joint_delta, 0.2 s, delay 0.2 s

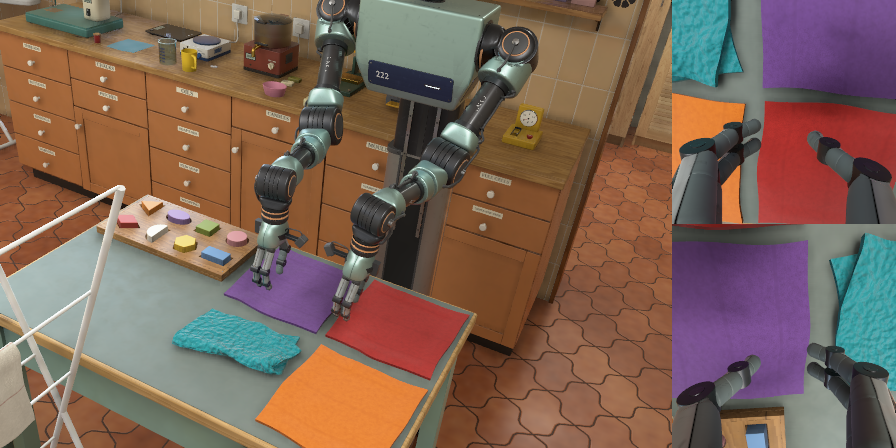R joints 40 -15 53 -11 -92 9, 617 -95 902, 3 2 -100, 100 0 3, 50, tips 0 -35 146, 12 33 147, -12 33 146. L joints 40 -12 55 -4 -92 8, 618 100 902, 3 -10 -99, -100 -1 -3, 50, tips 0 34 146, 12 -33 147, -12 -33 147. Torso joints 811. Base. Camera 1716 521 1811, -79 -34 -52, -44 89 9

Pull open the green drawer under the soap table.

R505502490503504501499t500500500i500500500m500500500 L505500490501505501501t500500500i500500500m500500500 B395546500
